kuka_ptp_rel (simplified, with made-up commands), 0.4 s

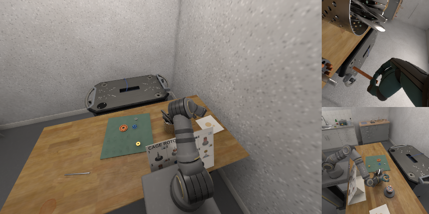R joints 3 55 -43 98 -47 -75 -22, 595 -231 220, 83 -38 -40, 45 89 9, 0, tips 16 31 91, 16 46 92, 6 38 53. Torso joints 592. Base. Camera 17 134 817, 67 -21 -71, -30 -95 0

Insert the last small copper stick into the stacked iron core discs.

PTP_REL {A1 2.45, A2 4.95, A3 1.31, A4 -3.79, A5 -0.28, A6 -0.85, A7 -2.30}
SET_thumb({thumb_x -1.7, thumb_y -0.1, thumb_z -0.6})
